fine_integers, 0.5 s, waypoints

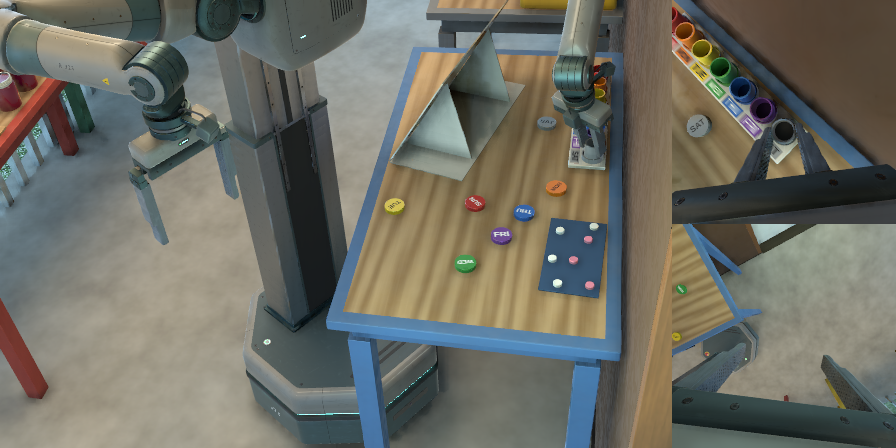R 410 -532 459, 0 0 -100, 0 -100 0, 128. L 499 436 50, 3 35 -94, 100 -8 0, 38. Base. Camera 1394 -998 1356, -59 44 -67, 67 73 -11
41040,-53207,45878,-31402,-3,35,12800,49901,43577,5037,-21058,-19495,-3846,3816,0,0,0

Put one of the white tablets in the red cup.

41014,-53187,45879,-31405,-6,24,12800,49910,43571,3972,-21057,-19481,-3839,5416,-1,5,-4
